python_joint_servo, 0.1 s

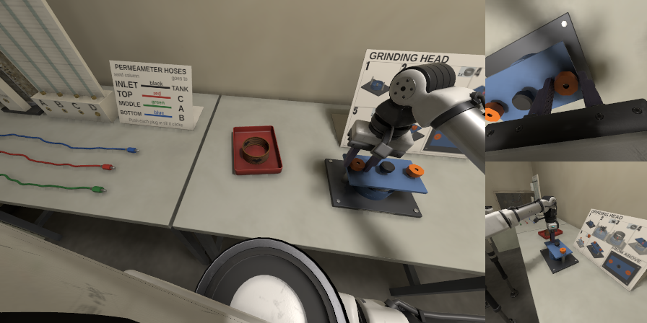R joints 85 100 -75 116 105 -99 -144, 620 -181 96, 0 0 -100, 4 100 0, 39. Torso joints 505. Base. Camera 242 22 489, 59 18 -78, 29 -96 0
arm.servo_j([1.479, 1.739, -1.311, 2.023, 1.840, -1.729, -2.511])
arm.gripper.move(0.039)
torso.move(0.505)
base.move(0.000, 0.000, 0.000)

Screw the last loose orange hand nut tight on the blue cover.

arm.servo_j([1.480, 1.744, -1.313, 2.022, 1.843, -1.724, -2.513])
arm.gripper.move(0.000)
